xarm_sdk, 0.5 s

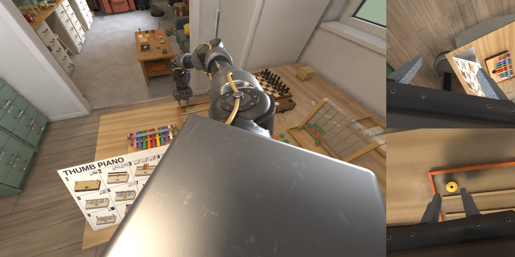R 424 -690 842, 0 0 -100, -69 -72 0, 39. L 624 108 1279, 0 0 -100, 0 -100 0, 110. Head -66 52. Camera 81 -69 1500, 25 -56 -79, -91 -41 0
right.set_servo_cartesian([424.2, -690.0, 842.1, -179.9, 0.2, -44.0])
right.set_gripper_position(305)
left.set_servo_cartesian([624.4, 107.8, 1279.4, -180.0, 0.0, 0.0])
left.set_gripper_position(850)
head.move(-66.1, 51.9)

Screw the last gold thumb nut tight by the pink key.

right.set_servo_cartesian([425.3, -693.0, 828.8, -179.9, 0.0, -43.5])
left.set_servo_cartesian([624.1, 108.0, 1279.4, -180.0, 0.0, 0.0])
head.move(-65.9, 51.9)
